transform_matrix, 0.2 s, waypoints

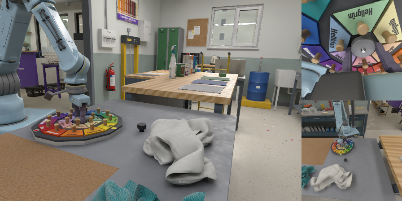R 449 -138 37, 0 0 -100, 65 -76 0, 49. Base. Camera 734 -825 268, -2 97 -23, 100 3 3
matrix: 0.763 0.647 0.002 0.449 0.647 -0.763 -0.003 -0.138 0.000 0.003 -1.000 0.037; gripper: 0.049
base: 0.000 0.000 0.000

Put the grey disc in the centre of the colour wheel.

matrix: 0.780 0.626 0.002 0.449 0.626 -0.780 -0.002 -0.139 0.000 0.003 -1.000 0.035; gripper: 0.043
